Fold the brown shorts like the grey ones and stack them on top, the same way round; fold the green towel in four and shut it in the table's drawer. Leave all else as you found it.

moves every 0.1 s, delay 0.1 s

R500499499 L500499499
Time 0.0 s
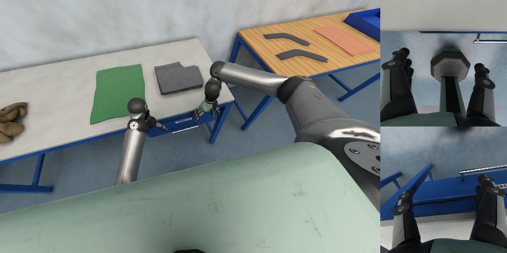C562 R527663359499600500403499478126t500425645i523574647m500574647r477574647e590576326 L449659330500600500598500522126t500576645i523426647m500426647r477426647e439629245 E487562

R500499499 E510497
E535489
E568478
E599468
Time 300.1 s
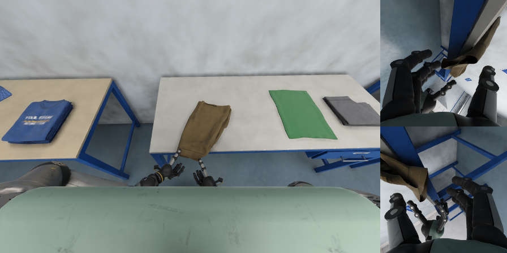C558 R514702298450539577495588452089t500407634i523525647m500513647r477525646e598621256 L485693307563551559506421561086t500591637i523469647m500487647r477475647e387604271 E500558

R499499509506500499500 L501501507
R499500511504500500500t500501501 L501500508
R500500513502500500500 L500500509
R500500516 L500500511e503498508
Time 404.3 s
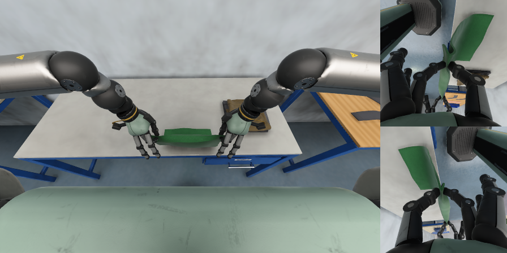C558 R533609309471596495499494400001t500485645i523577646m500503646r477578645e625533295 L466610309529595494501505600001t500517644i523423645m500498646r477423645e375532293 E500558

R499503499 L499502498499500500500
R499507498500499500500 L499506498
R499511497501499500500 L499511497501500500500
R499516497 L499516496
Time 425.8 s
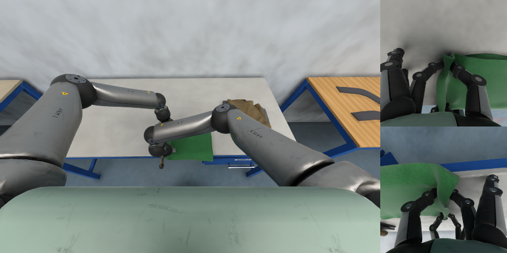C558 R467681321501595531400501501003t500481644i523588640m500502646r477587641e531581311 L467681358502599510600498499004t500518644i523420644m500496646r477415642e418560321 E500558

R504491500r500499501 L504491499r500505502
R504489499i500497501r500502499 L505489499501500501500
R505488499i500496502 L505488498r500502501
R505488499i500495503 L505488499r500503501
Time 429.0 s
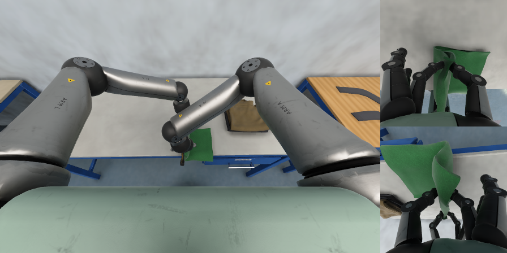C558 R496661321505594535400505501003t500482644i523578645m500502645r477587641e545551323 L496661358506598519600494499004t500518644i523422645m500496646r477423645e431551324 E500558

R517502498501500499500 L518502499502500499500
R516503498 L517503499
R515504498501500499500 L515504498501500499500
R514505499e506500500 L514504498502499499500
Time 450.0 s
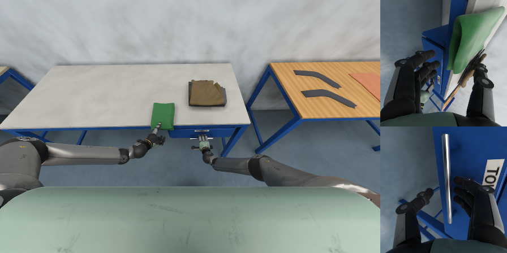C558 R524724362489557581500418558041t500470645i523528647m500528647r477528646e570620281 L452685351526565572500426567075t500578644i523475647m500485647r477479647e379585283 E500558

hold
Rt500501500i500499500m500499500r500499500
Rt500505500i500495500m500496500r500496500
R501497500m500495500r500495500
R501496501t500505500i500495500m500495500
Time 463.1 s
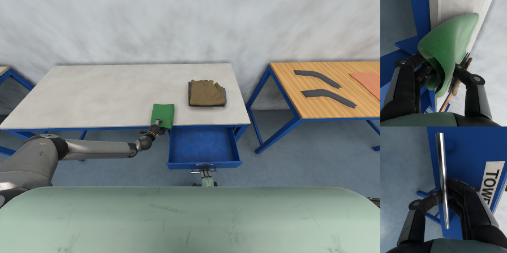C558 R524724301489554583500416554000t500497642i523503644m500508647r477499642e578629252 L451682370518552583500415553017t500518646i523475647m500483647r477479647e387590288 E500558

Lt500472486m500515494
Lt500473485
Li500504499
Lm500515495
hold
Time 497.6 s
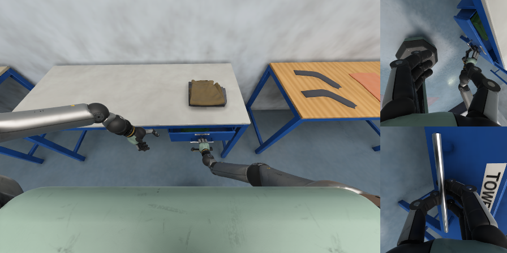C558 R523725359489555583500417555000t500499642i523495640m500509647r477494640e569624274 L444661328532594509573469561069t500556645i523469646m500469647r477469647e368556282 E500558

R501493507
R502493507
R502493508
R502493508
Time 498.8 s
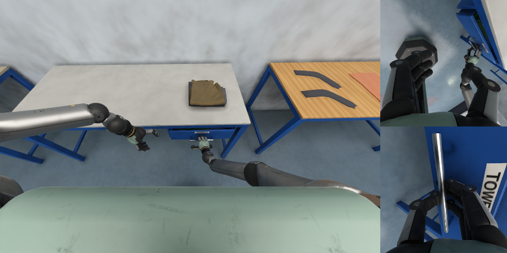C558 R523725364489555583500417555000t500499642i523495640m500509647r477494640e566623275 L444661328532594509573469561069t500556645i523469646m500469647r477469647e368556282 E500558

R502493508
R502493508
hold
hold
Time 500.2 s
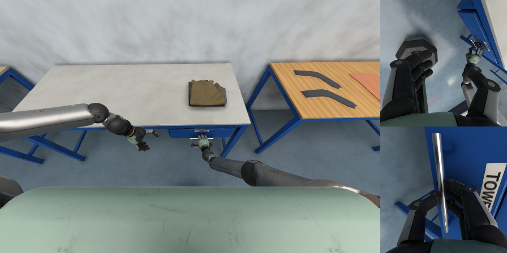C558 R523725367489555583500417555000t500499642i523495640m500509647r477494640e563623276 L444661328532594509573469561069t500556645i523469646m500469647r477469647e368556282 E500558

hold
R502493508
R502493509
R501499499500500500500
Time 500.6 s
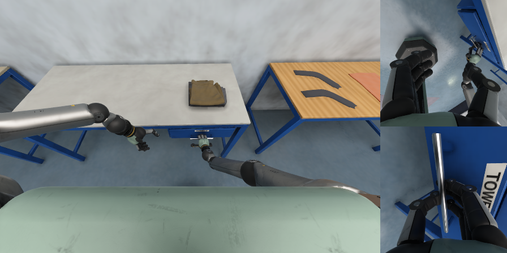C558 R523725367489555583500417555000t500499642i523495640m500509647r477494640e563623277 L444661328532594509573469561069t500556645i523469646m500469647r477469647e368556282 E500558

hold
hold
Rt500520487r500499500
hold
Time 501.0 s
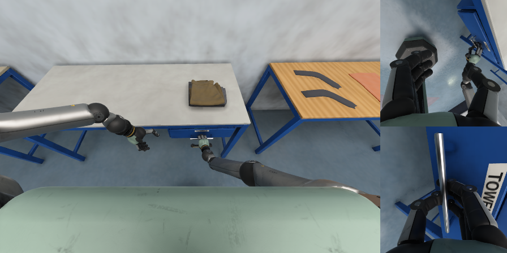C558 R523725366489555583500417555000t500501641i523496641m500511648r477494640e562623276 L444661328532594509573469561069t500556645i523469646m500469647r477469647e368556282 E500558

hold
R501496500m500480491
R501496499t500510493i500505502m500487494r500507502
R501496498t500488502i500518505m500504498r500523506
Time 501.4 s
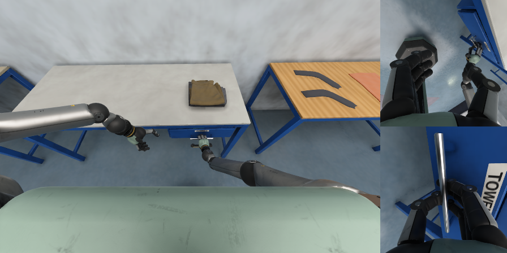C558 R523725366489555583500417555000t500501641i523497641m500511648r477494641e563623276 L444661328532594509573469561069t500556645i523469646m500469647r477469647e368556282 E500558

R501496497t500476504i500532506m500513499r500530506
R501497495t500470503i500528504m500519499r500531504
R501499494t500472501i500520501m500519500
R502499496t500483500m500516500r500516501
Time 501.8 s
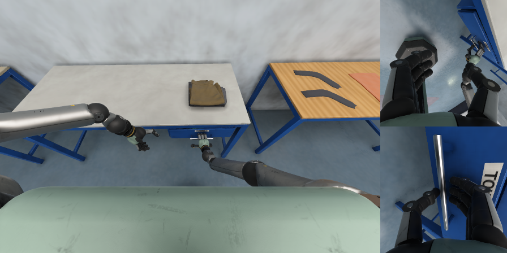C558 R523724365489555583500417555032t500475645i523526647m500525646r477522646e565623276 L444661328532594509573469561069t500556645i523469646m500469647r477469647e368556283 E500558

R501499497t500493500i500504500m500512500r500513501
R501498497m500509500r500511501
R501497497m500507500r500510500
R501497496r500508500
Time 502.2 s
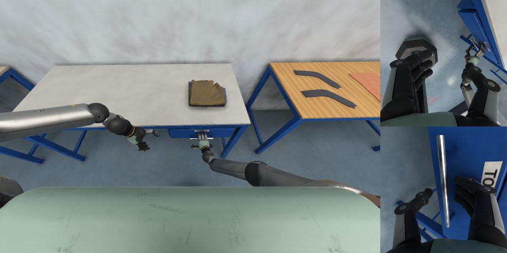C558 R523724364489555583500417555049t500468645i523530646m500534646r477531646e568623275 L444661328532594509573469561069t500556645i523469646m500469647r477469647e368556283 E500558

R501497495m500502501r500506501
R502496493m500497501r500503501
R501494490m500494501r500498501
R502491486r500494500
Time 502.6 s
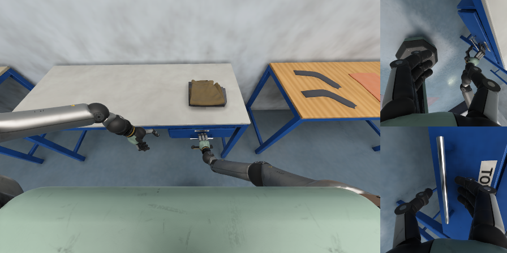C558 R524722361489555583500417555048t500468645i523530646m500534647r477537647e572623275 L444661328532594509573469561069t500556645i523469646m500469647r477469647e368556282 E500558

R503488484r500494500
R504486482
R503484480e523495498
R503482478e523494498
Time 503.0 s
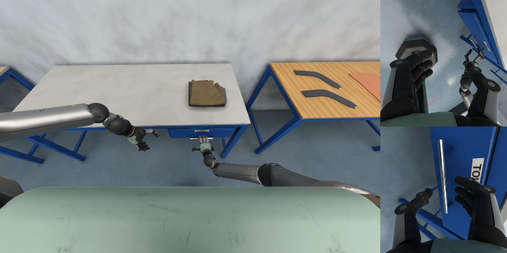C558 R525716354489555583500417556045t500468645i523530646m500531647r477531647e582621273 L444661328532594509573469561069t500556645i523469646m500469647r477469647e368556283 E500558

R504479477e523494496
R504478477e522494495
R504478478e519494496
R503479480
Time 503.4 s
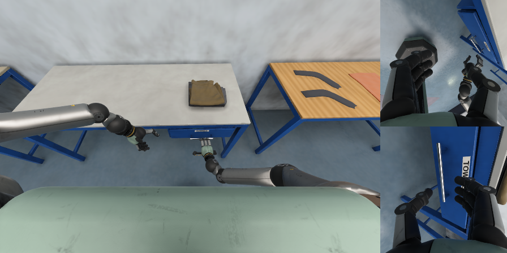C558 R526707344489556582500417556045t500468645i523530646m500531647r477531647e592619271 L444661328532594509573469561069t500556645i523469646m500469647r477469647e368557283 E500558

R503481484
R502484486
R502487489
R501491493
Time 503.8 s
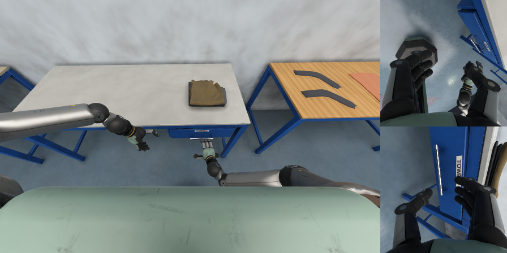C558 R527700338489556582500417556045t500468645i523530646m500531647r477531647e597617269 L444661328532594509573469561069t500556645i523469646m500469647r477469647e368557283 E500558

R501495496
R501498497
hold
hold
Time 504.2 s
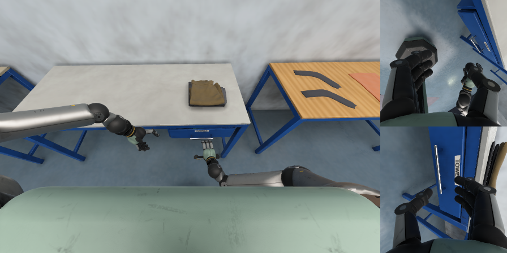C558 R527699337489555583500417556045t500468645i523530646m500531647r477531647e598617269 L444661328532594509573469561069t500556645i523469646m500469647r477469647e368557283 E500558

hold
hold
hold
hold
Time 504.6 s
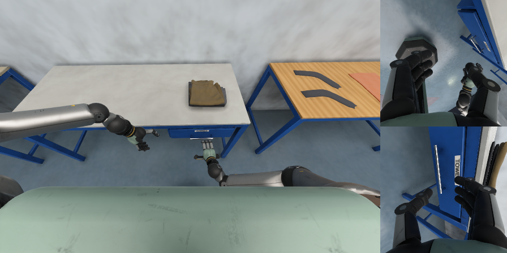C558 R527699337489555583500417556045t500468645i523530646m500531647r477531647e598617269 L444661328532594509573469561069t500556645i523469646m500469647r477469647e368557283 E500558

hold
hold
hold
hold
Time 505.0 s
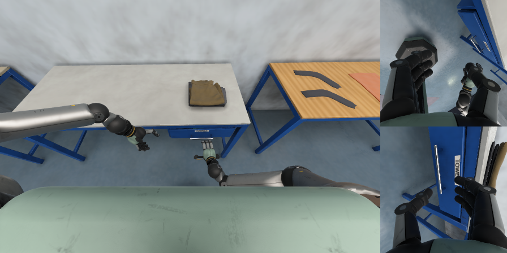C558 R527699337489555583500417556045t500468645i523530646m500531647r477531647e598617269 L444661328532594509573469561069t500556645i523469646m500469647r477469647e368557283 E500558

done
